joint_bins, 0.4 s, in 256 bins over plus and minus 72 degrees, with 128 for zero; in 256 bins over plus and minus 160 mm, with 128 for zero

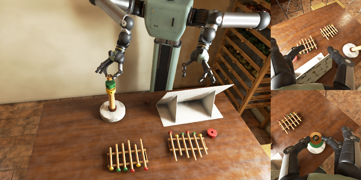R joints 118 29 -115 110 -70 -24 -96, 655 -161 319, 67 -12 -73, -12 -99 5, 27, tips 0 -23 144, 23 78 145, 0 22 146, -23 78 145. L joints 128 65 -109 127 -66 -17 -125, 592 280 403, 74 -7 -67, -9 -100 0, 66, tips 0 43 145, 23 -103 129, 0 -41 147, -23 -102 129. Torso joints 731. Base. Camera 1437 282 1036, -69 -25 -68, -36 93 2

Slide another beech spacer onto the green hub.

124 127 123 128 133 123 129 25 128 128 128 128 128 128 128 128 128 128 128 128 128 128 128 128 128 128 128 133 128 128 128 128 128 128 128 128 128 128 128 128 129 128 128 128
